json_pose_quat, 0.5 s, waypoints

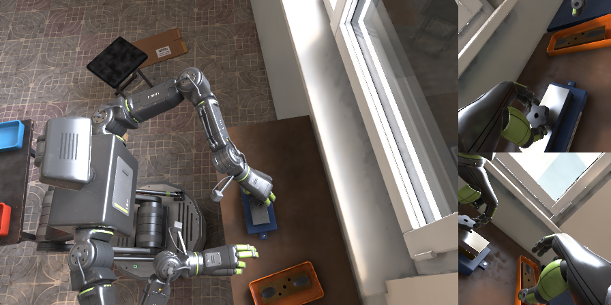R 469 -228 152, 49 0 -87, 86 15 48, 72, tips 15 3 125, 23 91 126, 6 90 126, -10 40 66, -21 39 60. L 529 -37 90, 1 2 -100, -88 47 0, 35, tips 14 -23 124, 24 -75 125, 5 -69 125, -10 -43 56, -22 -42 51. Base. Camera 504 -333 1158, -6 40 -92, 100 -2 -7
{"right": {"position": [0.469, -0.228, 0.152], "rotation": [0.190, 0.632, 0.733, 0.164], "gripper": 0.072, "thumb": [0.015, 0.003, 0.125], "index": [0.023, 0.091, 0.126], "middle": [0.006, 0.090, 0.126], "ring": [-0.010, 0.040, 0.066], "little": [-0.021, 0.039, 0.060]}, "left": {"position": [0.529, -0.037, 0.090], "rotation": [0.011, -0.515, 0.857, 0.004], "gripper": 0.035, "thumb": [0.014, -0.023, 0.124], "index": [0.024, -0.075, 0.125], "middle": [0.005, -0.069, 0.125], "ring": [-0.010, -0.043, 0.056], "little": [-0.022, -0.042, 0.051]}, "base": [0.000, 0.000, 0.000]}

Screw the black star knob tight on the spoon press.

{"right": {"index": [0.023, 0.090, 0.126]}, "left": {"position": [0.530, -0.038, 0.089], "rotation": [0.009, -0.110, 0.994, 0.007], "gripper": 0.020, "thumb": [0.017, -0.051, 0.115], "index": [0.021, -0.056, 0.121], "middle": [0.006, -0.058, 0.122], "ring": [-0.010, -0.044, 0.056]}}
